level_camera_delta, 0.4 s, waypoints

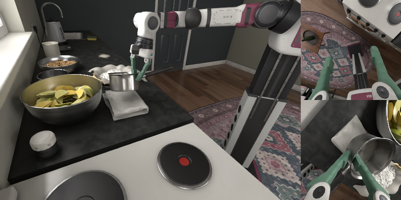R -43 261 603, -19 97 -14, -84 -9 53, 4. L 514 17 237, 0 100 0, -96 0 30, 100. Camera 398, 3 52 85, 100 -5 0

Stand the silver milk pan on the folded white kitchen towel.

R498526497501500501496 L501501500500500500500
